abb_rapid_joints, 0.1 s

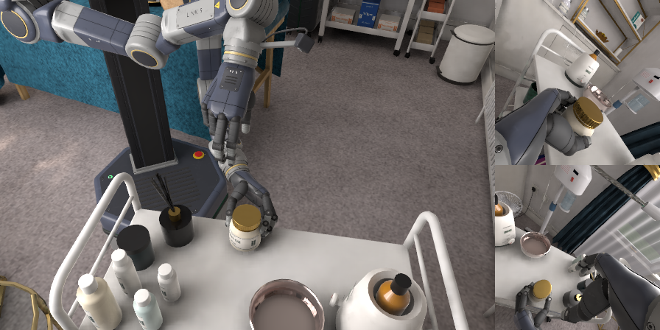R joints -52 88 28 30 -69 -103 66, 575 115 857, 0 0 -100, 74 -67 0, 79, tips 15 0 125, 24 94 125, 7 94 125, -10 40 66, -21 39 60. L joints 5 3 -15 88 -40 -15 123, 602 122 635, 76 -60 -25, -62 -78 0, 62, tips 16 -13 124, 22 -89 125, 4 -90 125, -12 -89 121, -27 -85 109. Torso joints 331. Camera 1054 -61 1287, -67 28 -69, 37 93 1
T_ROB_R: MoveAbsJ [-51.5,88.4,28.4,30.1,-68.6,-102.9,65.9], vmax, fine, tool0;
T_ROB_R: g_MoveTo 78.6;
T_ROB_R: Set_thumb [15.3,0.0,124.8];
T_ROB_R: Set_index [23.8,93.6,125.1];
T_ROB_R: Set_middle [6.5,93.7,124.9];
T_ROB_R: Set_ring [-9.7,40.3,65.7];
T_ROB_R: Set_little [-21.2,39.1,59.6];
T_ROB_L: MoveAbsJ [4.6,2.9,-15.4,87.7,-40.3,-15.4,123.1], vmax, fine, tool0;
T_ROB_L: g_MoveTo 61.5;
T_ROB_L: Set_thumb [16.5,-13.3,124.5];
T_ROB_L: Set_index [21.9,-89.5,125.3];
T_ROB_L: Set_middle [3.7,-90.3,125.0];
T_ROB_L: Set_ring [-12.5,-88.8,121.5];
T_ROB_L: Set_little [-27.1,-84.9,109.3];
Set_torso [330.7];

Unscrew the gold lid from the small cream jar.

T_ROB_R: MoveAbsJ [-49.7,85.7,28.9,25.6,-67.0,-97.9,70.5], vmax, fine, tool0;
T_ROB_R: g_MoveTo 78.5;
T_ROB_R: Set_thumb [15.3,0.1,124.9];
T_ROB_R: Set_index [23.8,93.8,125.1];
T_ROB_R: Set_middle [6.6,93.7,124.9];
T_ROB_R: Set_ring [-9.7,40.3,65.8];
T_ROB_R: Set_little [-21.0,39.1,59.6];
T_ROB_L: MoveAbsJ [4.6,2.9,-15.4,87.7,-40.1,-15.5,123.1], vmax, fine, tool0;
T_ROB_L: g_MoveTo 46.6;
T_ROB_L: Set_thumb [19.5,-67.3,101.5];
T_ROB_L: Set_index [20.3,-53.7,119.4];
T_ROB_L: Set_middle [4.6,-69.5,121.2];
T_ROB_L: Set_ring [-11.5,-78.8,121.5];
T_ROB_L: Set_little [-27.1,-85.0,109.3];
